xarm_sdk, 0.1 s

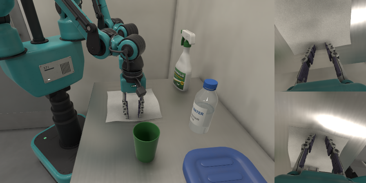R 638 6 21, 0 0 -100, -69 -72 0, 37. L 506 132 21, 0 0 -100, -69 -72 0, 37. Camera 954 -359 429, -53 65 -54, 78 63 0
right.set_servo_cartesian([637.7, 5.6, 21.1, -180.0, -0.3, -43.7])
right.set_gripper_position(274)
left.set_servo_cartesian([506.2, 132.1, 21.2, -179.9, -0.2, -44.0])
left.set_gripper_position(272)

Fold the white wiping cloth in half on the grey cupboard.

right.set_servo_cartesian([639.2, 7.0, 17.5, -180.1, -0.2, -43.7])
right.set_gripper_position(203)
left.set_servo_cartesian([507.6, 133.5, 18.6, -179.8, -0.1, -44.0])
left.set_gripper_position(200)
